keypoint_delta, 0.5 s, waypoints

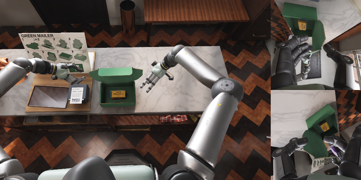R 90 894 468, -50 86 -9, -35 -30 -89, 37, tips 0 -28 129, 23 98 133, 0 26 131, -23 103 129. L -322 856 472, 69 70 17, -18 -6 98, 38, tips 0 28 145, 23 -28 146, 0 -27 147, -23 -27 146. Base. Camera 1940, 1 92 40, 100 -1 0

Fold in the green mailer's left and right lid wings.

R520495543430445535460470514t500500500i500505496m500500500r500499500 L483500531510502479511487488t500500500i500501500m500500500r500500500 B500500500
